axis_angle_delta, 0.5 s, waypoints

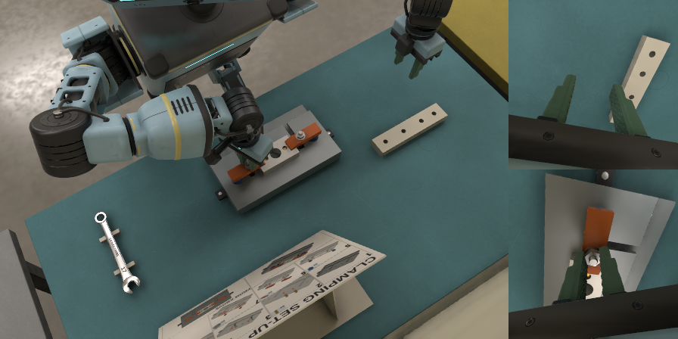R 417 -66 90, 0 0 -100, -92 -40 1, 16. L 419 371 132, 0 0 -100, 100 2 0, 42. Base. Camera 850 -239 1002, -40 17 -90, 51 86 -6

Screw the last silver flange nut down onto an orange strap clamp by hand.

right position: 0.0 0.0 -0.1; rotation: 0.00 0.00 1.00 28.8; gripper: 2.6
left position: 0.0 0.0 0.0
